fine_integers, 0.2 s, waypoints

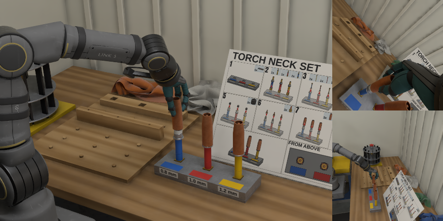R 452 -158 180, 0 0 -100, 100 0 0, 19, tips 11 24 106, 19 56 106, 3 55 105. Base. Camera -610 -789 792, 76 47 -45, 51 -86 -5
45223,-15844,17992,22241,22142,-37,1894,1129,2433,10595,1942,5647,10596,257,5527,10536,0,0,0

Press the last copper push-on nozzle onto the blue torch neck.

45277,-15789,17080,22376,22138,-30,475,1210,4142,10167,1831,4892,10412,313,4762,10254,106,95,1
